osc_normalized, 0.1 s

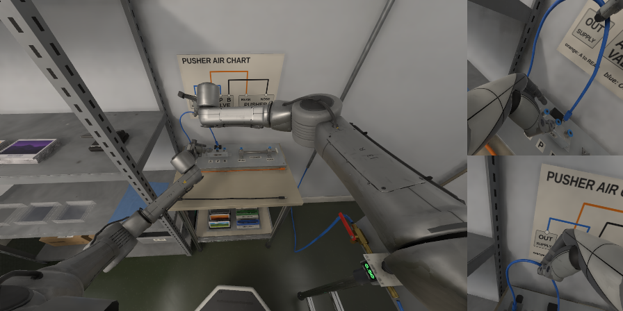R 804 220 298, 22 43 -88, 97 -2 23, 0, tips 17 43 135, 18 56 136, 7 49 67, -11 46 60. L 769 186 107, 62 -63 -47, -64 -75 16, 23, tips 14 -24 134, 17 -78 135, 6 -47 80, -11 -44 71. Base. Head 3 44. Camera 139 6 670, 71 4 -70, 5 -100 0

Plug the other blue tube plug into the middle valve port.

[0.000, 0.000, 0.000, 0.000, 0.000, 0.000, 1.00, 0.000, 0.000, 0.000, 0.000, 0.000, 0.000, 0.000, 0.000, 0.000, 0.000, 0.000, 0.000, 0.000, 0.000, 0.000, 0.000, 0.000, 0.000, 0.56, 0.000, 0.000, 0.000, 0.000, 0.000, 0.000, 0.000, 0.000, 0.000, 0.000, 0.000, 0.000, 0.000, 0.000, 0.000, 0.000, 0.000]
